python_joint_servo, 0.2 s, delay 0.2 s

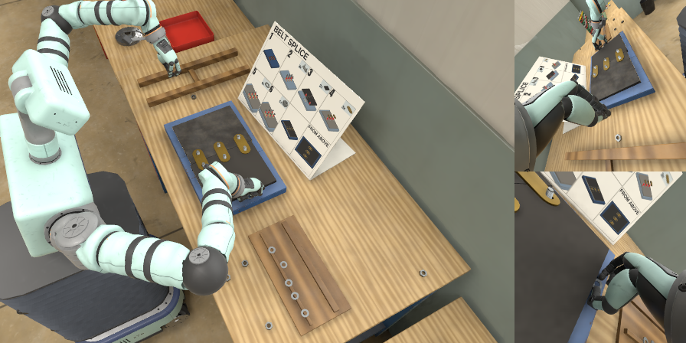R joints 109 74 -99 124 77 -75 110, 531 -191 880, 0 -1 -100, 100 -4 0, 7, tips 14 25 90, 15 52 91, 5 36 60. L joints 73 96 -41 112 145 -79 -6, 471 270 1004, -1 1 -100, -42 91 1, 0, tips 11 -40 102, 18 -37 104, 3 -41 105. Torso joints 155. Base. Camera 290 -717 1887, 25 50 -83, 90 -44 0
right.servo_j([1.910, 1.292, -1.724, 2.169, 1.341, -1.306, 1.920])
right.gripper.move(0.007)
right.move_thumb(0.014, 0.025, 0.090)
right.move_index(0.015, 0.052, 0.091)
right.move_middle(0.005, 0.036, 0.060)
left.servo_j([1.276, 1.675, -0.723, 1.955, 2.528, -1.381, -0.106])
left.gripper.move(0.000)
left.move_thumb(0.011, -0.040, 0.102)
left.move_index(0.018, -0.037, 0.104)
left.move_middle(0.003, -0.041, 0.105)
torso.move(0.155)
base.move(0.000, 0.000, 0.000)

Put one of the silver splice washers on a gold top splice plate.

right.servo_j([1.912, 1.294, -1.723, 2.169, 1.346, -1.307, 1.918])
right.gripper.move(0.003)
right.move_thumb(0.015, 0.027, 0.089)
right.move_index(0.015, 0.049, 0.090)
right.move_middle(0.005, 0.036, 0.057)
left.move_thumb(0.014, -0.047, 0.099)
left.move_index(0.017, -0.033, 0.102)
left.move_middle(0.004, -0.037, 0.103)
